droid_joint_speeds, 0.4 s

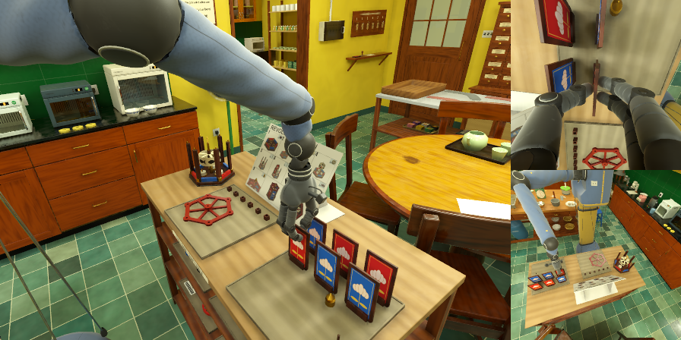R joints 96 54 -125 78 -60 8 -65, 796 -604 132, 0 -1 -100, -100 1 0, 5, tips 0 -15 177, 15 13 178, -15 12 178. Torso joints 901. Base. Camera 307 -1088 679, 52 72 -45, 80 -60 -5

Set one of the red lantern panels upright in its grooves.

[0.05, 0.02, 0.01, 0.04, -0.06, 0.00, 0.00, 1.00, 0.000, 0.018, -0.007, 0.000, -0.014, -0.006, 0.000, -0.016, -0.006, 0.000, 0.000, 0.000, 0.000]
